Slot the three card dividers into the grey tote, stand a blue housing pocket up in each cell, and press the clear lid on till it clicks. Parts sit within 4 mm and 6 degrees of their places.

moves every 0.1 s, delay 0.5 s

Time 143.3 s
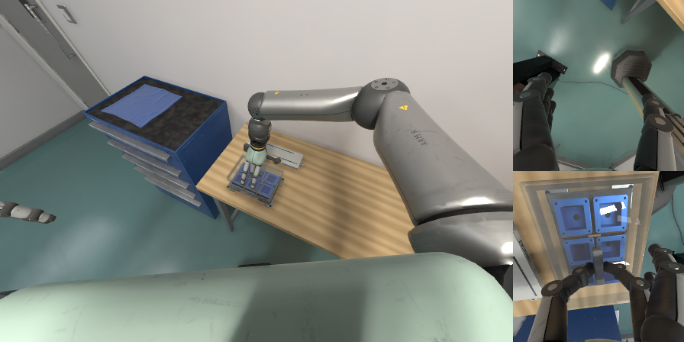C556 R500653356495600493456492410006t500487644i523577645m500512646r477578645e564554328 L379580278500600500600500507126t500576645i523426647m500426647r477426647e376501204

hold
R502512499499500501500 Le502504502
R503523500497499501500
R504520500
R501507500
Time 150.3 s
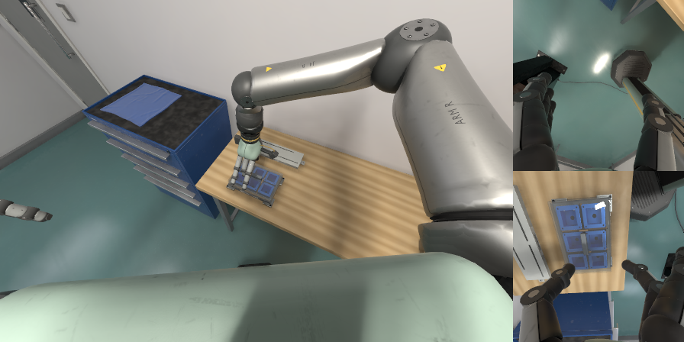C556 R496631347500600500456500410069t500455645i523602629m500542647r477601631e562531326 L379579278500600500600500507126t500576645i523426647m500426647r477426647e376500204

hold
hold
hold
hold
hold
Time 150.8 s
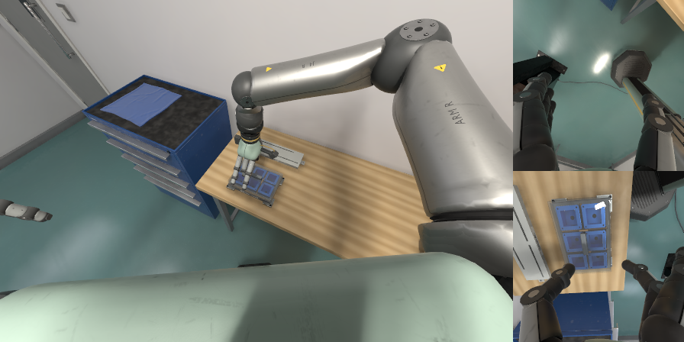C556 R496631347500600500456500410069t500455645i523602629m500542647r477601631e562531326 L379579278500600500600500507126t500576645i523426647m500426647r477426647e376500204

done
